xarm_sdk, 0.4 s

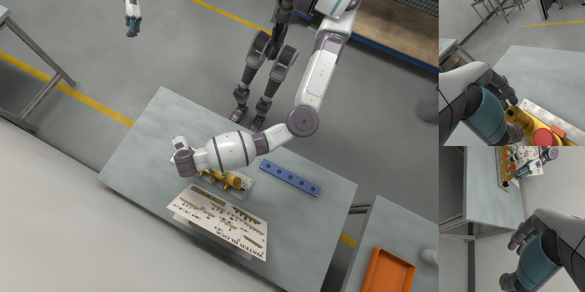R 417 -595 268, 40 -29 -87, 58 82 -1, 48, tips 22 24 153, 30 92 155, 6 92 154. L 750 -31 134, 0 3 -100, 42 91 2, 40, tips 21 -28 153, 34 -88 154, 9 -88 155. Camera 925 260 1219, -26 -15 -95, -56 83 2
right.set_servo_cartesian([417.4, -595.0, 267.8, -179.6, 29.8, 145.1])
right.set_gripper_position(341)
right.move_thumb(21.5, 24.0, 153.2)
right.move_index(29.7, 92.2, 154.8)
right.move_middle(6.0, 92.1, 154.4)
left.set_servo_cartesian([750.0, -31.0, 133.6, 178.7, -0.6, 155.3])
left.set_gripper_position(286)
left.move_thumb(21.4, -27.8, 153.0)
left.move_index(33.7, -88.4, 154.4)
left.move_middle(8.6, -88.1, 155.0)

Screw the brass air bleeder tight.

right.set_servo_cartesian([417.1, -595.8, 267.3, -179.5, 29.8, 145.1])
right.move_thumb(21.6, 23.7, 153.3)
right.move_index(29.7, 92.0, 154.9)
left.set_servo_cartesian([749.2, -33.3, 134.4, 179.8, -0.1, 192.8])
left.set_gripper_position(281)
left.move_thumb(21.8, -28.5, 153.0)
left.move_index(33.8, -88.0, 154.4)
left.move_middle(8.6, -88.6, 155.0)
